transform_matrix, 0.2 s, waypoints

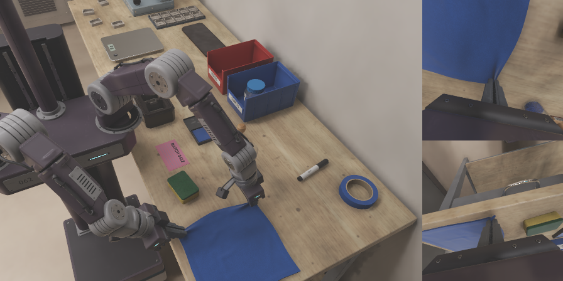R 442 232 22, 0 61 -79, -100 -1 0, 4. L 439 469 20, 0 26 -97, -100 -1 0, 3. Camera 872 110 893, -60 30 -74, 44 90 1
right matrix: 0.008 -1.000 -0.001 0.442 -0.790 -0.007 0.613 0.232 -0.613 -0.004 -0.790 0.022; gripper: 0.004
left matrix: 0.006 -1.000 -0.005 0.439 -0.966 -0.007 0.257 0.469 -0.257 0.003 -0.966 0.020; gripper: 0.003

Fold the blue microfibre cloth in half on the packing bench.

right matrix: 0.009 -1.000 -0.001 0.422 -0.791 -0.007 0.612 0.232 -0.612 -0.005 -0.791 0.045; gripper: 0.005
left matrix: 0.006 -1.000 -0.006 0.420 -0.966 -0.008 0.257 0.471 -0.257 0.004 -0.966 0.041; gripper: 0.000
